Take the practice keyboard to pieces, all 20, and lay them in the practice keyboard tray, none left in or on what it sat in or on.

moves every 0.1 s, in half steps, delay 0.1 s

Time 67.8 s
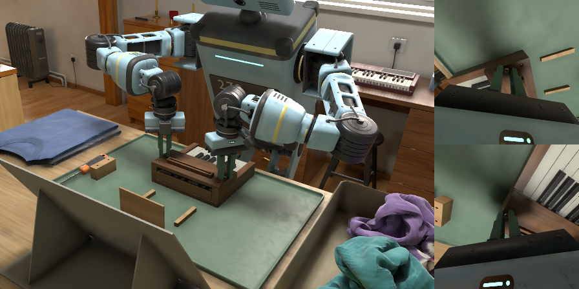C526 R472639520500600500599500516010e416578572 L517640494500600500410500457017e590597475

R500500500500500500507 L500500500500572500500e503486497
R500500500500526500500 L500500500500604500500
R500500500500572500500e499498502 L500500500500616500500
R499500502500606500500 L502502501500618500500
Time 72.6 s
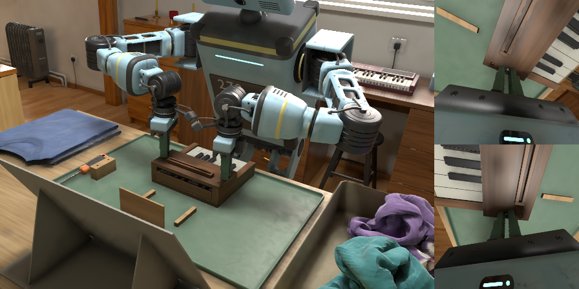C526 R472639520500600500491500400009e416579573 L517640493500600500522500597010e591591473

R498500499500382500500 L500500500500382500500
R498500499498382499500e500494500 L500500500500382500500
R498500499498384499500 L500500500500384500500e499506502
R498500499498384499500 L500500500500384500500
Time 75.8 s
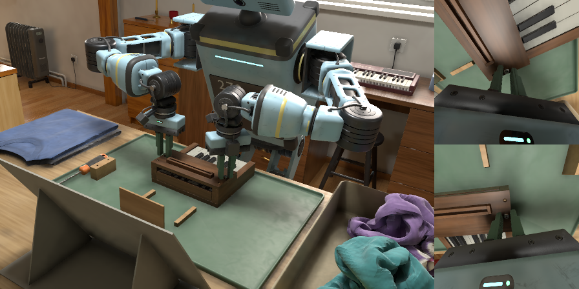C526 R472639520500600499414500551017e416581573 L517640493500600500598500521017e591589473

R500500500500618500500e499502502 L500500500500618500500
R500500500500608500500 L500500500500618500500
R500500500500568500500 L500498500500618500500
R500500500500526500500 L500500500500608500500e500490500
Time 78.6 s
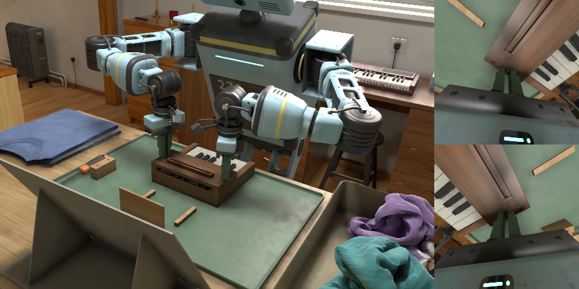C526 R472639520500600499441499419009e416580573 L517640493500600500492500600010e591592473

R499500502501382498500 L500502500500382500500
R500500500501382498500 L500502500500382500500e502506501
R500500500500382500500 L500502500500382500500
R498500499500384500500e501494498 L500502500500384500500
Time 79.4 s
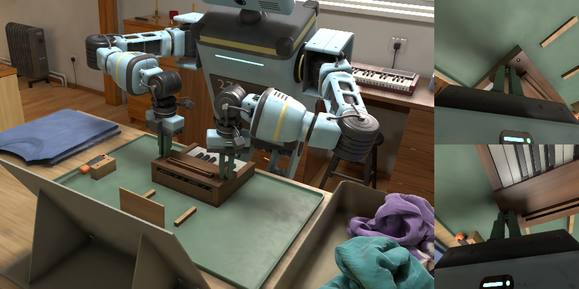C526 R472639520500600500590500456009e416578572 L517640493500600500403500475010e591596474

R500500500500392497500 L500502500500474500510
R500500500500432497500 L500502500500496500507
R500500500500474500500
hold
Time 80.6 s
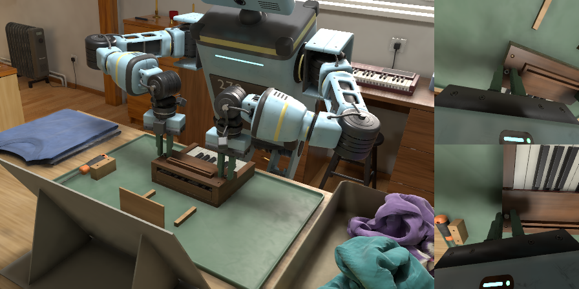C526 R472639520500600500593500462017e416579573 L517640493500600500415500552017e591594474

R500498500502618501500 L500500500500616500500
R500500500500618500500e500502500 L500498500500618500500
R500502500499618502500 L500500500500618500500
R500500500499618502500 L500500500500618500500e501486498
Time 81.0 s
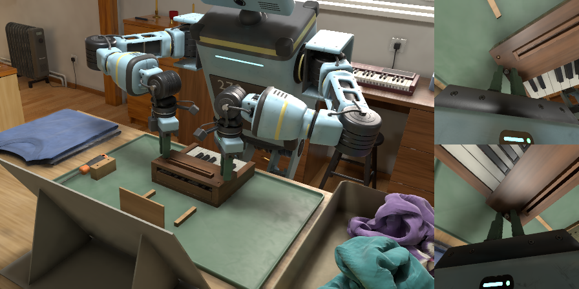C526 R472639520500600500531500405017e416579573 L517640493500600500485500599017e591592473

R500500500500618500500 L500500500500618500500
R498500499500618500500e500500500 L500500500500618500500
R500502500500616500500 L500502500500616500500
R500500500500616500500 L500500500499616502500e501488498
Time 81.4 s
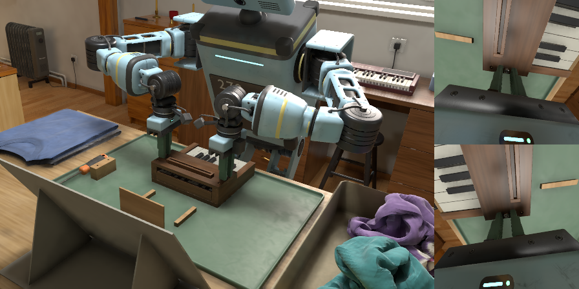C526 R472639520500600500438500422017e416580573 L517640493500600500574500567017e591590473

R500500500500616500500 L500500500499618502500
R500500500502618501500 L500500500500618500500
R500500500502618501500e501500498 L500500500500618500500
R500500500499618502500 L500500500500618500500
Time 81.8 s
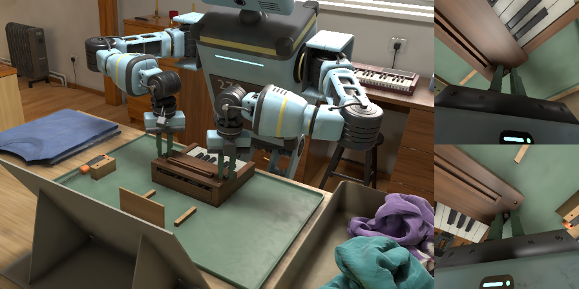C526 R472639520500600500401500485017e416581573 L517640493500600500600500498017e591588473

R500500500499616502500 L500500500500616500500
R502500501500616500500e500504500 L500500500500616500500e498490499
R500500500500616500500 L500498500500610500500
R500500500500618500500 L500500500500570500500
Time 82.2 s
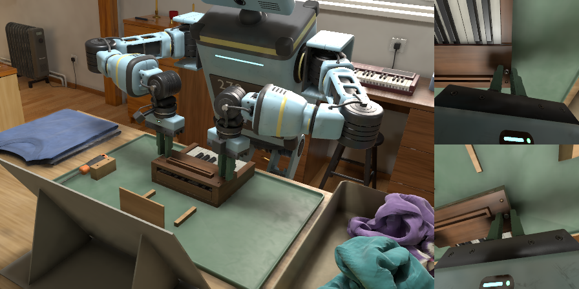C526 R472639520500600500433500574017e416581573 L517640493500600500554500416017e591586473

R500500500500610500500e500502500
R500500500500570500500
L500500500499500502500
hold
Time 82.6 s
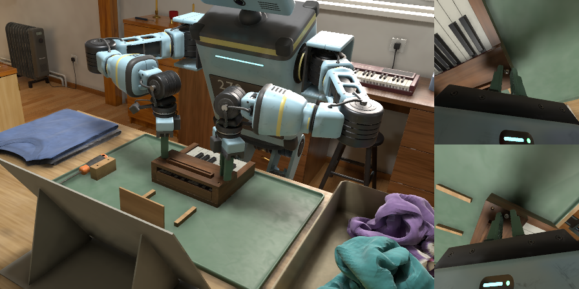C526 R472639520500600500490500599017e416582573 L517640494500600500536500407017e591586473

L500500500500500500500
R500500500500500500483 L501500498500500500483
hold
hold
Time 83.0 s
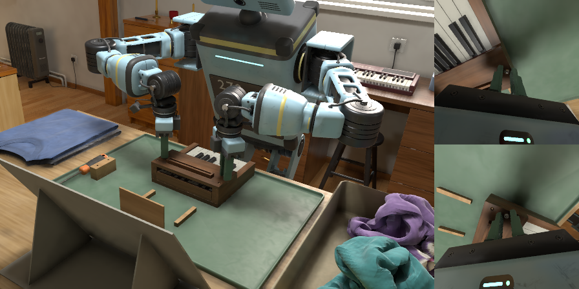C526 R472639520500600500490500599010e416582573 L517640493499600500536500407010e591586473

hold
R500500500500492500500 L500500500500494500500
R500500500500452500500 L500498500501474498500
R500500500500408500500 L500498500501452498500
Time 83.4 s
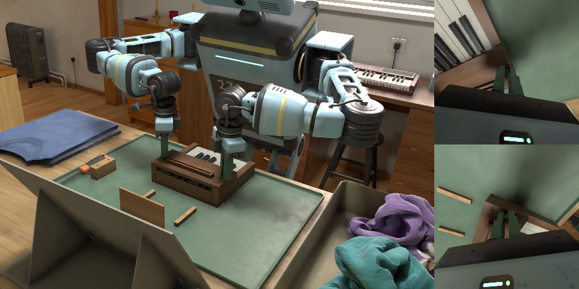C526 R472639520500600500488500599009e416582573 L517640493499600500537500407010e591586473

R500500500500388500500e501492498 L500498500500442500500
R500500500500384500500 L500498500500438500500
R500500500500382500500 L500498500500418500500e500498500
R500500500501382498500 L500498500500394500500
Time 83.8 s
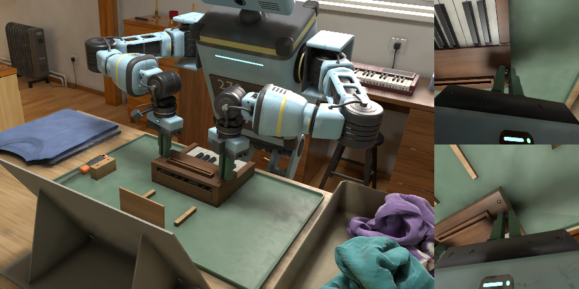C526 R472639520500600500416500555009e416581573 L517640493500600500576500435010e591587473

R500500500501384498500e501494498 L500498500500384500500
R500500500500384500500 L500498500500384500500
R500500500500382500500 L500498500500384500500
R500500500501382498500e500494500 L500496500500382500500e498502499
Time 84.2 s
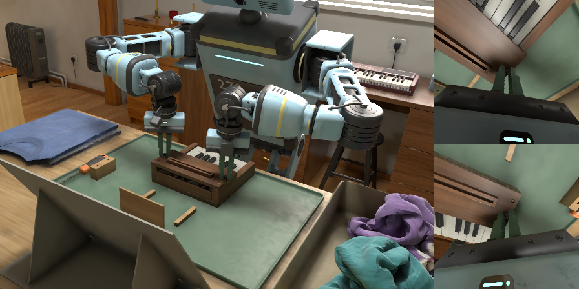C526 R472639520499600500404499471009e416580573 L517640493500600500599500514010e591589473

R500500500501382498500 L500496500500382500500
R500500500500382500500 L500496500500382500500
R500498500498382499500 L500496500501382498500
R500498500500384497500e499494502 L500496500501384498500e499502502
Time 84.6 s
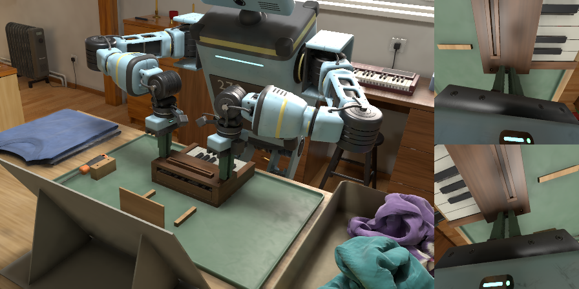C526 R472639520499600500461500408009e416580573 L517640493500600500553500585010e591591473

R500498500501384498500 L500496500500384500500
R500498500500384500500 L502496501500384500500
R500498500500382500500e501494498 L502496501500382500500
R498498499500382500500 L502496501500382500500
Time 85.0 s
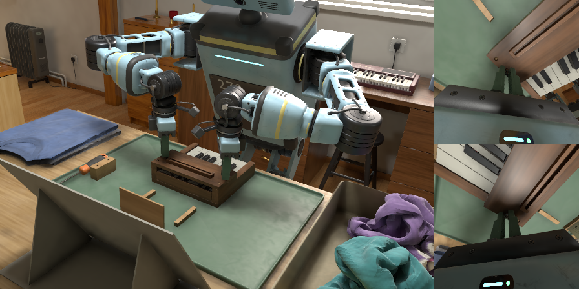C526 R472639520500600500534500406009e416579573 L517640493500600500481500598009e591592473

R498498499498382499500 L502496501500382500500e500504500
R498498499498382499500 L500496500500382500500
R498498499500382500500e501494498 L500496500501382498500
R500500500500390500500 L500496500500382500500
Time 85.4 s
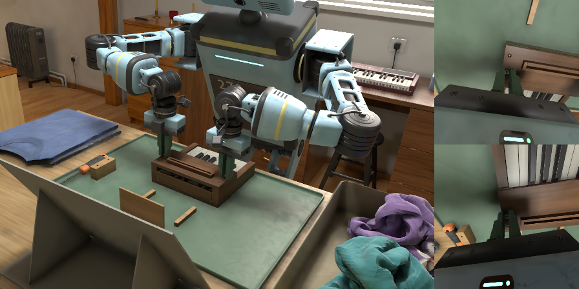C526 R472639520500600500597500477009e416578572 L517640493500600500408500538010e591594474

R500498500500430500500 L500496500500382500500
R500496500 L502500501500392500500e500506500
R500496500 L502500501500430500500
L500496500
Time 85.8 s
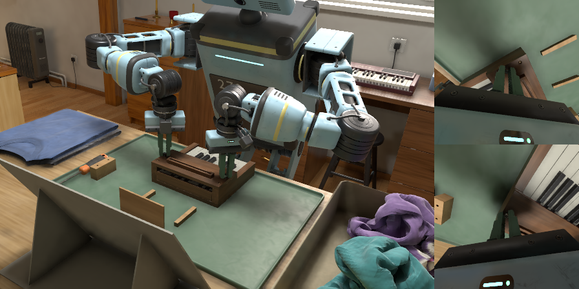C526 R472638520499600500598501518009e416578572 L517639493500600500406500466010e591595474

hold
L500498500
hold
hold
R500494500500508500500 L500496500500506500500
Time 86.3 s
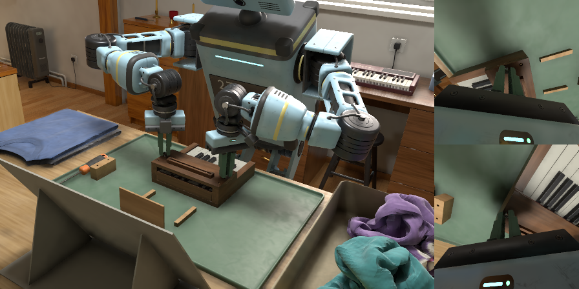C526 R472638520499600500598501518009e416578572 L517639493500600500410500456010e591595474

R500488500500518500500 L500490500500512500500
R500480500500532500500e499484502 L500480500500520500500
R500474500500546500500e499480502 L500472500500530500500
R500464500500562500500e497478503 L500462500500542500500
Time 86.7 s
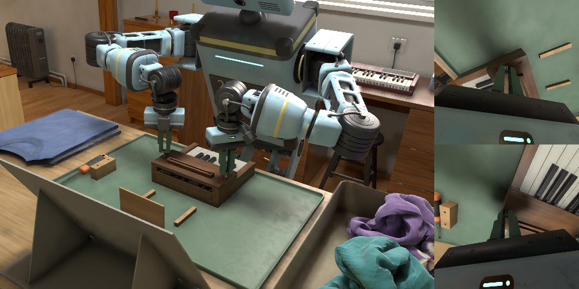C526 R472634520500600500600500495009e416575573 L517635493500600500405500469010e590593474

R500454500500576500500e503472500 L500456500500550500500
R498444499502590501500 L499446502500560500500e498446493
R497442497500600500500 L501442496501570498500e497442495
R484462494498602499500 L512464476505578494500e505468497
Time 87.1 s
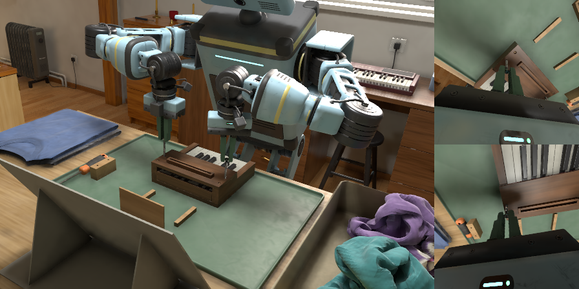C526 R472625520500600500582500443009e416570573 L517625493500600499400500507010e590586473

R467482486495600496500 L520488454505586491500e514488499
R450504479494598492500 L528510435506588487500e520484498
R435512472490594490500 L532518423506586484500e518476500
R428518472489590488500 L535524417505586481500e513480500
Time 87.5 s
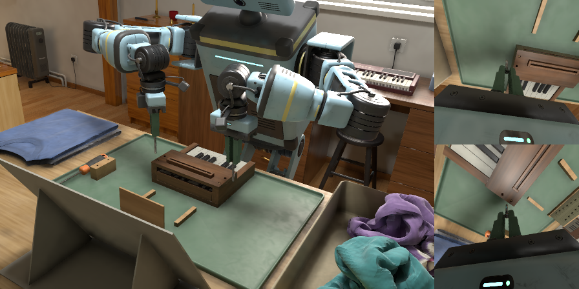C526 R464622516503600495522495403009e413568577 L522624483508600502423505564010e592581472

R426518470488590490500 L536524416505586481500e510476500
R425520469488592490500 L538526412505586481500e506474499
R423518468488594490500 L537524408506588484500e510472500
R419520470486598489500 L535524410507588482500e507486501
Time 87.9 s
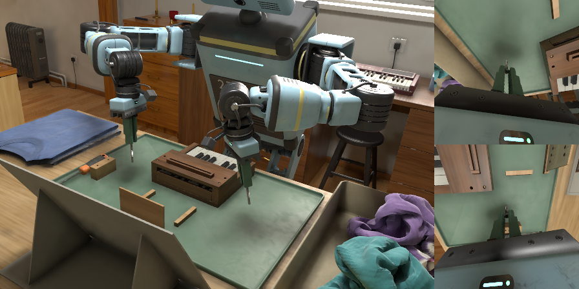C526 R448626509505598483455487411009e408571586 L530629464522598497477508597010e594576472

R416518467486602489500 L533522416504582483500e504494501
R413522467486604489500 L530522426503574484500
R413520467486604489500 L524520437503562487500
R415520471488600490500 L517524451503548490500
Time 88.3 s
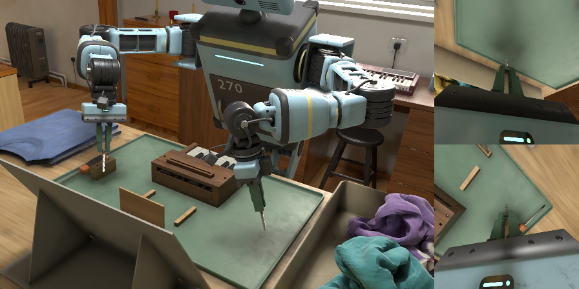C526 R429630502497596473406488468009e406574590 L537634447528595486534503594010e596574472

R421518474488592490500 L510536469502532494500
R429516476489580491500e505508488 L504546485500516497500
R444514480491566492500e505504488 L502540494500506500500
R456516484492554494500e506506487 L497524500
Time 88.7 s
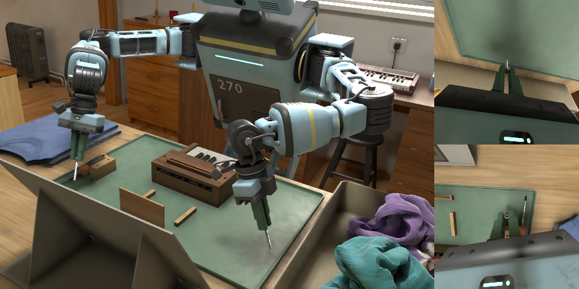C526 R412634496485594470407497537009e407578588 L539642441529594482553500585010e596578472

R471534491495534496500 L487518510505500507500
R485546496497518500500 L472522518509500515500
R494542501 L465532523515500523500
R502524501501502498500 L467542525517500527500
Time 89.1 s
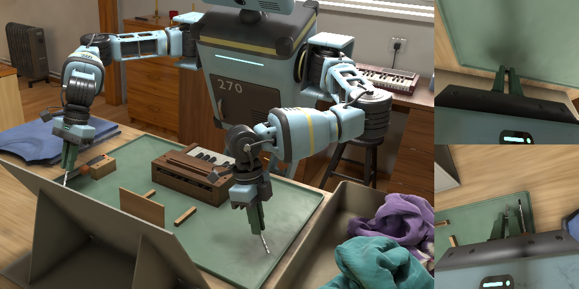C526 R408641495482594471415500553009e408581587 L535646444522596486553500585010e595580472

R510518513508500494500 L475546518517500527500
R520522527515500491500 L481544513515500523500
R523534535521498487500 L488534508512500517500
R522542536527498483500 L492524504508500512500
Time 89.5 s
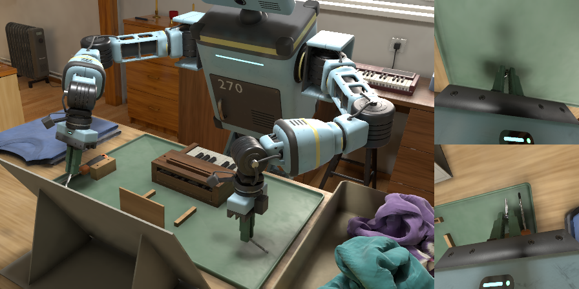C526 R410645498486596478415500553010e408583587 L529655447505600497553500585010e598586473

R517546530527500483500 L496512502505498507500
R513542521524500483500
R510532513519500487500
R508524509514500493500 L500500500
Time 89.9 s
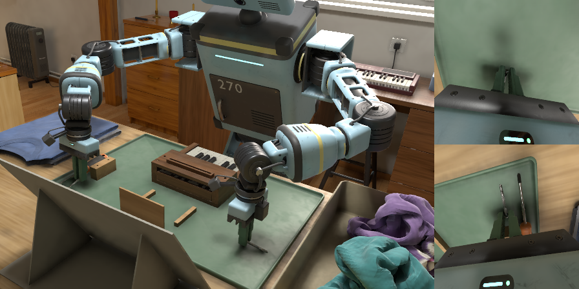C526 R414655504499600497415500553010e411587582 L529657448500600500553500585009e600588473

R503512505
R500504503501500498500
hold
R500500500
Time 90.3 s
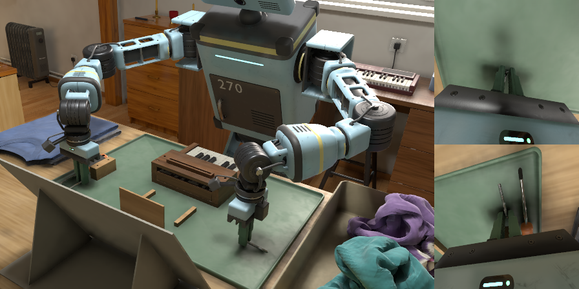C526 R414657505500600500415500553009e411588581 L529657448500600500553500585009e600588473

L500500500500502500510
hold
hold
hold
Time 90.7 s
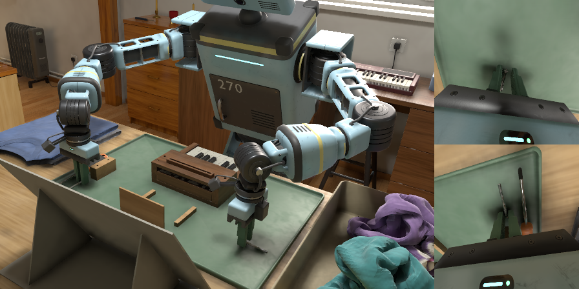C526 R414656505500600500415500553009e411588581 L529657448500600500553500585019e600588473

L500496500
L500482500
L500466500
L500450500
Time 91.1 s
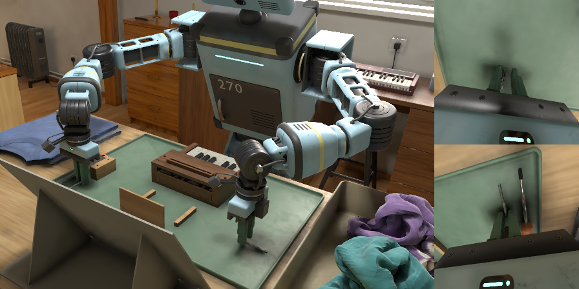C526 R414656505500600500415500553009e411588581 L529653448500600500553500585019e600587473

L497434503
L490414512
L479406532500500500503
L457430565e477468497
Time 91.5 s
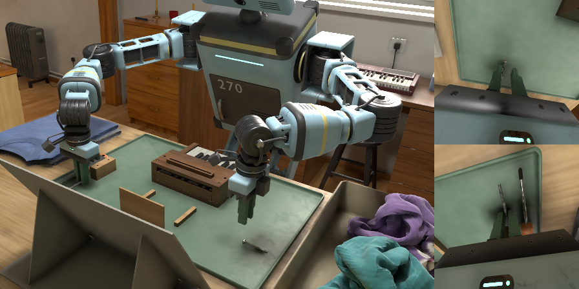C526 R414656505500600500415500553009e411588581 L527636451500600500553500585022e600580473

Re500492497 L437464596e457480496
L428486612e440492497
L426494615502500501505e435496501
L427498614e424500505
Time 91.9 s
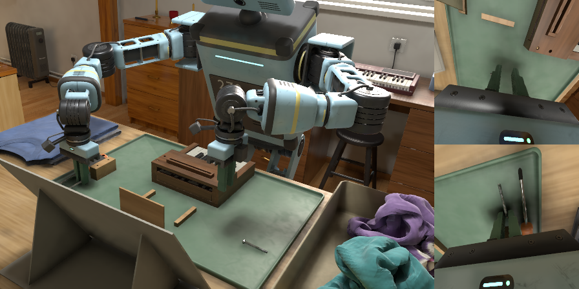C526 R414656505500600500415500553009e411587581 L514631470500600499553500585028e593577472

L427498614e416500508
L428498612e412500513
L433496603e412498518
L450498580
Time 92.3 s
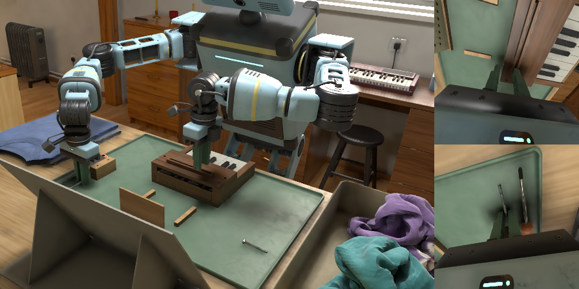C526 R414656505500600500415500553009e411588581 L498631494500600500553500585027e575577474

L467500553500500500503
L485500524
hold
hold
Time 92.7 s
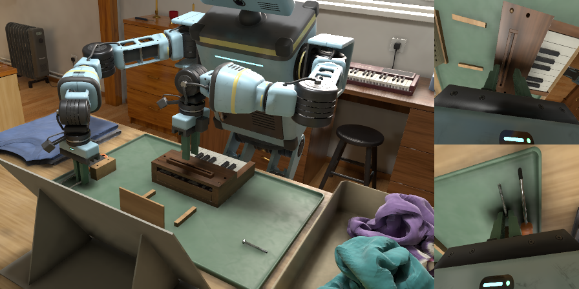C526 R414656505500600500415500553009e411588581 L492630503500600499553500585030e564577477

hold
hold
hold
R500500500500500500511 L498522499
L498542496
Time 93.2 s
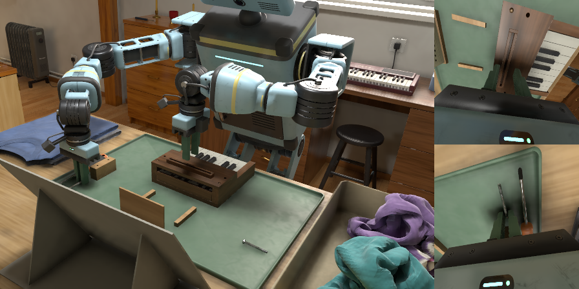C526 R414656505500600500415500553009e411588581 L492631503500600500553500585030e564577476

L500544497
L498532499500498500500
L500520500
L500510500
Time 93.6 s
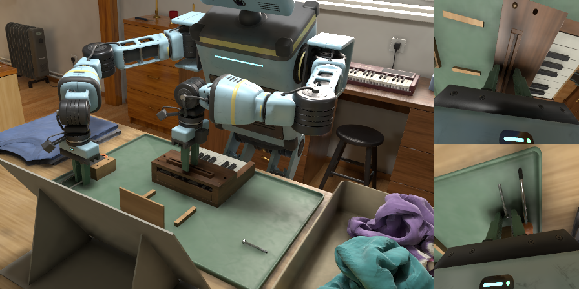C526 R414656505500600500415500553020e411588581 L492639503500600500553500585030e564582477

hold
hold
L500500500500500500469
hold
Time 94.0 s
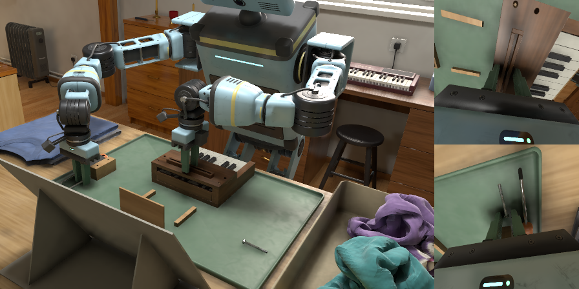C526 R414656505500600500415500553020e411588581 L492640503500600500553500585025e564583477

hold
hold
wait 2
R500484500 L500482500
R500466500 L497466495
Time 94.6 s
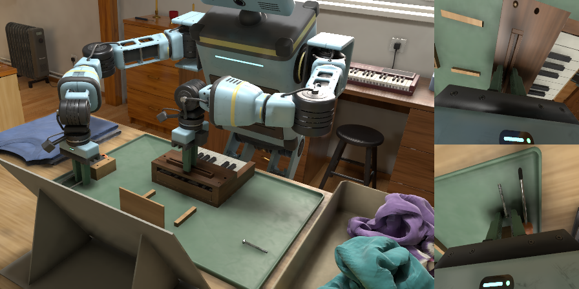C526 R414656505500600500415500553020e411588581 L492640503500600500553500585017e564583477

R498448499 L478464467
R503438500 L458476434e481482508
R523432506 L443490409e469488513
R548434514501500498503 L435504400e455498520
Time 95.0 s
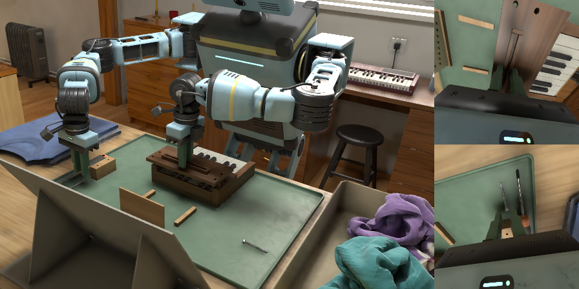C526 R414646505500600499415500553020e410583582 L488634496500600500553500585017e562579477

R581458525 L443536409e453518523
R605482530 L453562425e454530524
R615498533 L474574456e470536517
R618496533500500500500 L490566484e487534510
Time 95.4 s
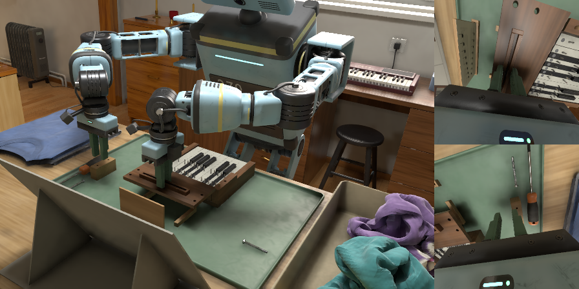C526 R433637511500600500415500553023e409579584 L475643475500600501553499585017e551584483

R620496534 L500548497e499524504
R617496534500500500504 L502528501
R613498533 L500512500
R604498528e522496461
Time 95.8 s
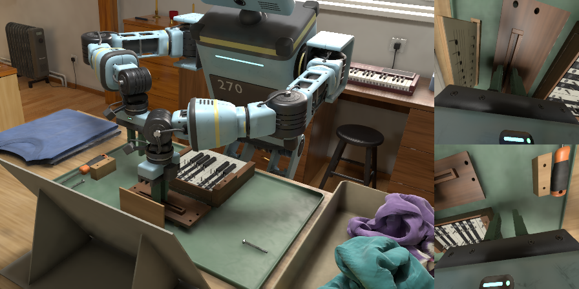C526 R455636517499600499415500553027e411578580 L474651474500600500553500585017e550587483

R580500522
R553500515
R525498508
hold
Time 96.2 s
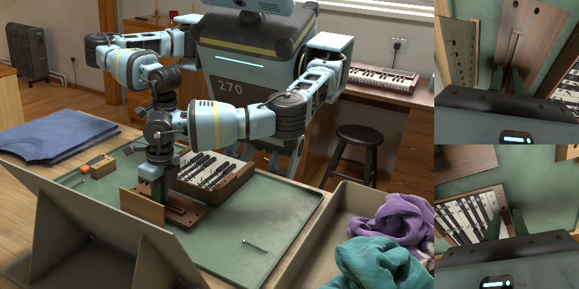C526 R473636522499600500415500553027e415578574 L474652475500600500553500585017e550588483

R500500500
hold
R500504500 L500500500500500500510
R500520500500498500500 L500500500500500500507
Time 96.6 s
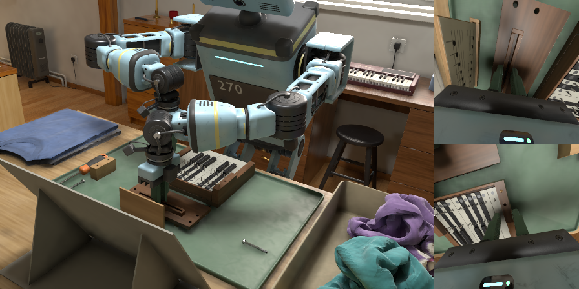C526 R474636523500600500415500553027e415578573 L474652475500600500553500585019e550588483

R501536498
R501540498
R498536499
R499524502
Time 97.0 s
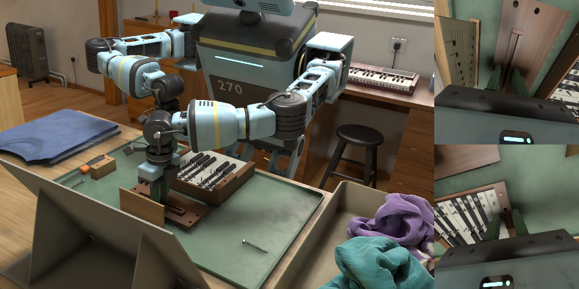C526 R474643522500600500415500552027e416581573 L474652474500600500553500585024e550588483

R500512500
hold
hold
R500500500500498500473
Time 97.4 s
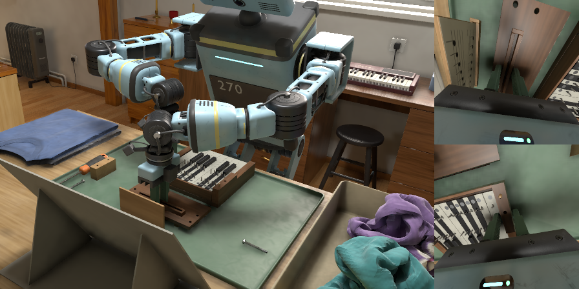C526 R474646522500600500415500552027e416583573 L474652475500600500553500585024e550588483

hold
hold
hold
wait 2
R500482500 L500482500
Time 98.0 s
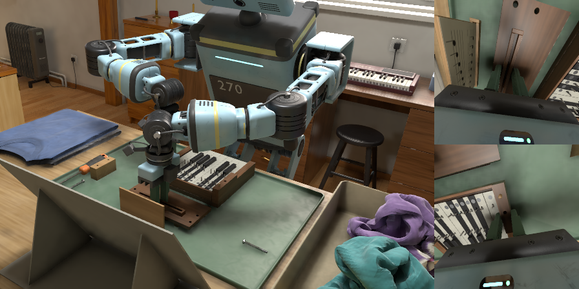C526 R474646522500600500414500551019e416583573 L474652475500600500553500585024e550588483

R495468503 L502462501
R474474515 L509438505500492500500
R456494528e474490544 L521432509500480500500
R464522525e481504536 L537452518500460500500
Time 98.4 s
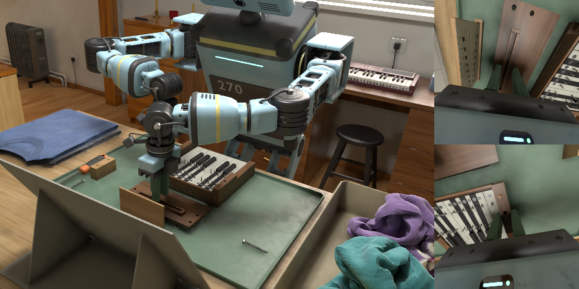C526 R470641524500600500414500551019e412581578 L476642475500600500549500587024e553582481

R484542510e493518515 L554482526501444498500
R497542503 L567502529503434500500
R500524500 L568498530502430501503e564496475
L570498534500430500500
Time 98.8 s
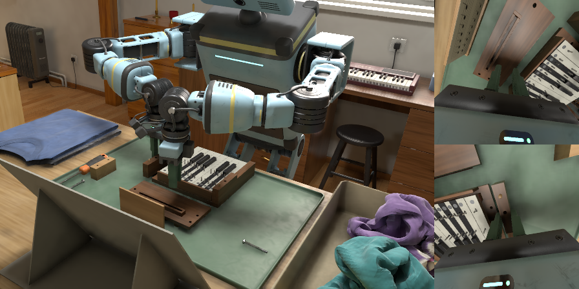C526 R466648527500600500414500551019e411584580 L486638480500600500515500599024e563582477

R500502500 L570498534501430498500
L570500534501428498500
L570498532501428498500
L567498532501432498500e560498490
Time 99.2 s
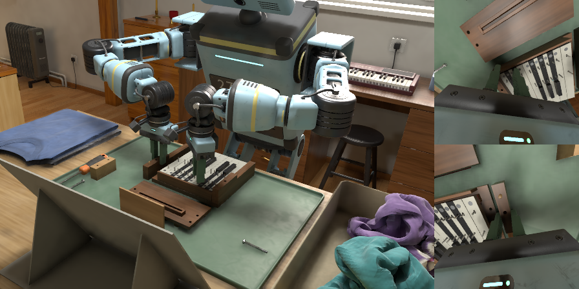C526 R466649527500600500414500551019e411584580 L502637488500600499457500590027e580582473

L563498531503436500500e555496493
L554500526503444500500
L543500520500456500500
L531500515500468500500
